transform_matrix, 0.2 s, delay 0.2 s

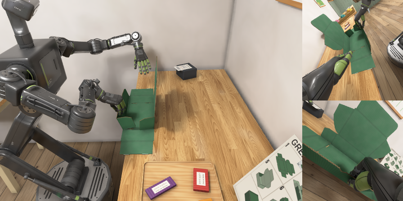R 412 -2 865, 24 1 -97, 97 1 24, 0, tips 15 34 125, 21 49 125, 4 50 125, -13 49 122, -28 49 109. L 493 398 921, 0 0 -100, -29 96 0, 28, tips 55 -104 74, 26 -140 101, 4 -154 101, -17 -142 101, -40 -123 85. Base. Camera 631 -943 1543, -5 84 -55, 100 3 -5
right matrix: -0.015 0.970 0.243 0.412 1.000 0.014 0.006 -0.002 0.002 0.243 -0.970 0.865; gripper: 0.000; thumb: 0.015 0.034 0.125; index: 0.021 0.049 0.125; middle: 0.004 0.050 0.125; ring: -0.013 0.049 0.122; little: -0.028 0.049 0.109
left matrix: -0.957 -0.289 0.004 0.493 -0.289 0.957 -0.003 0.398 -0.003 -0.004 -1.000 0.921; gripper: 0.028; thumb: 0.055 -0.104 0.074; index: 0.026 -0.140 0.101; middle: 0.004 -0.154 0.101; ring: -0.017 -0.142 0.101; little: -0.040 -0.123 0.085
base: 0.000 0.000 0.000

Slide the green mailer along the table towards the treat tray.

right matrix: -0.012 0.970 0.243 0.412 1.000 0.011 0.005 -0.002 0.002 0.243 -0.970 0.865; gripper: 0.045; thumb: 0.015 0.015 0.124; index: 0.022 0.078 0.125; middle: 0.004 0.074 0.126; ring: -0.013 0.071 0.121; little: -0.028 0.075 0.109
left index: 0.027 -0.143 0.097; ring: -0.018 -0.145 0.097
